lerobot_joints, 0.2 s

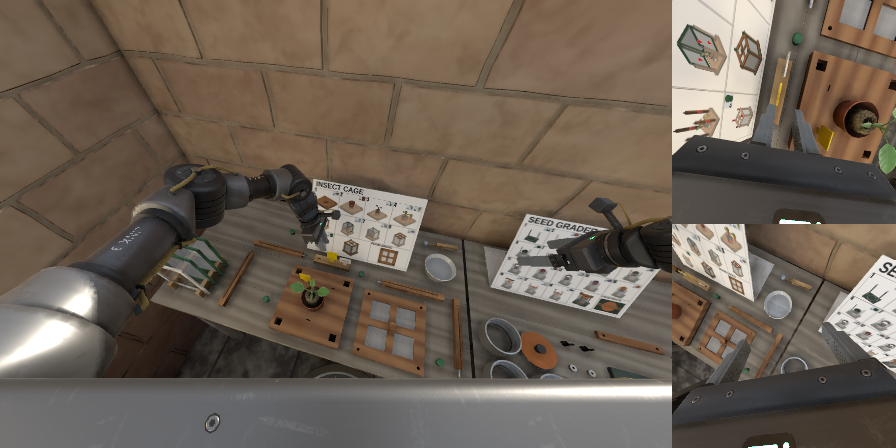R joints 12 104 -33 125 -35 -2 93, 407 -494 357, 45 21 -87, 42 -91 0, 100. L joints 76 6 -109 58 -56 13 40, 565 42 148, -11 -28 -95, -96 27 3, 24. Torso joints 939. Base. Head 0 52. Camera 127 -1 828, 62 0 -79, 0 -100 0
{"right_j1.pos": 11.9, "right_j2.pos": 104.2, "right_j3.pos": -33.5, "right_j4.pos": 124.5, "right_j5.pos": -35.0, "right_j6.pos": -1.8, "right_j7.pos": 93.3, "right_grip.pos": 91, "left_j1.pos": 75.6, "left_j2.pos": 5.9, "left_j3.pos": -108.5, "left_j4.pos": 58.1, "left_j5.pos": -55.7, "left_j6.pos": 12.7, "left_j7.pos": 39.8, "left_grip.pos": 22, "t1.pos": 939.2, "forward.pos": 0.0, "left.pos": 0.0, "turn_left.pos": 0.0, "pan.pos": 0.0, "tilt.pos": 51.9}

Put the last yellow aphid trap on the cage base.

{"right_j1.pos": 11.9, "right_j2.pos": 104.2, "right_j3.pos": -33.4, "right_j4.pos": 124.6, "right_j5.pos": -35.0, "right_j6.pos": -1.9, "right_j7.pos": 93.4, "right_grip.pos": 91, "left_j1.pos": 74.0, "left_j2.pos": 3.9, "left_j3.pos": -109.1, "left_j4.pos": 52.6, "left_j5.pos": -53.8, "left_j6.pos": 15.7, "left_j7.pos": 37.1, "left_grip.pos": 22, "t1.pos": 939.2, "forward.pos": 0.0, "left.pos": 0.0, "turn_left.pos": 0.0, "pan.pos": 0.0, "tilt.pos": 51.9}
